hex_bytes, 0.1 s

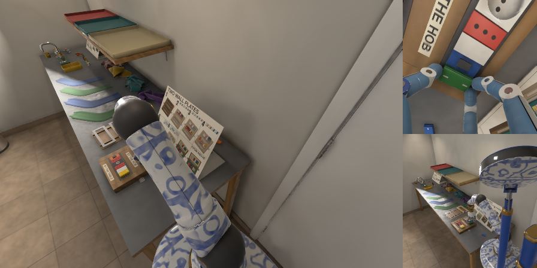R -247 687 539, 3 100 -1, 76 -2 64, 33, tips 0 -51 147, 9 7 147, -9 7 147. Base. Head -39 45. Camera 743, 0 70 71, 100 0 0

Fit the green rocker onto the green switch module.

800800800800800800C6280078F8037FF7EE7FF8107EA802800800800800800
